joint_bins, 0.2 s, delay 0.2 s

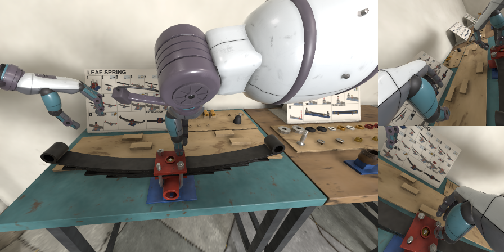R joints 152 35 -97 131 74 -89 101, 601 -3 131, 0 0 -100, 100 -8 0, 26, tips 21 35 153, 34 81 155, 9 81 154. L joints -22 106 70 110 117 -46 -20, 718 298 169, 17 -20 -97, -63 73 -26, 57, tips 21 -19 153, 30 -97 155, 6 -96 155. Torso joints 269. Base. Head -4 31. Camera 270 -6 390, 85 -6 -52, -7 -100 0

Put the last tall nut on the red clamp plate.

126 135 128 121 126 130 117 57 128 128 128 128 128 128 128 128 128 128 128 128 128 128 128 128 121 128 128 128 128 128 128 128 128 128 128 128 128 128 128 128
